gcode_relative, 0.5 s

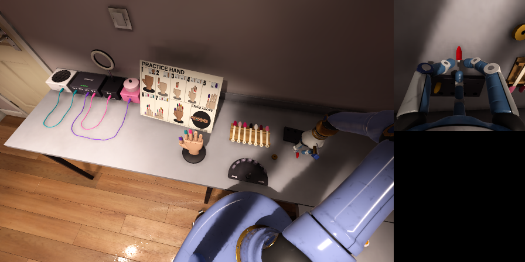R 583 -40 36, 0 1 -100, 21 98 0, 20, tips 0 -18 147, 16 9 147, -16 9 147. Base. Head 33 59. Camera -3 188 826, 43 28 -86, 55 -84 0

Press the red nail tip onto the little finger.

G91 G1 X-0.2 Y-1.1 Z-19.7 A0.0 B0.0 C0.0 S21.0
